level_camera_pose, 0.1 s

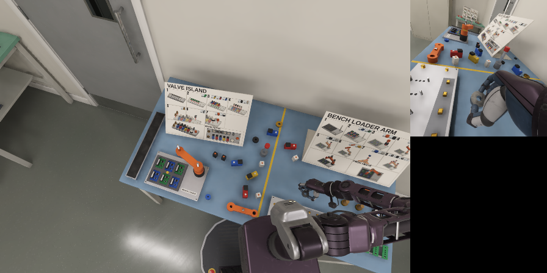R 414 1189 237, -27 93 -26, -69 0 73, 17, tips 14 18 90, 14 57 92, 5 37 57, -8 34 50, -18 34 45. Base. Camera 2076, -3 91 41, 100 3 0
R604797309473593474431500573017t500500500i500500500m500500500r500500500l500500500 B500500500

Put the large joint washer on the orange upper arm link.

R598786310473593473429500571013t500502499i501495498m500500501
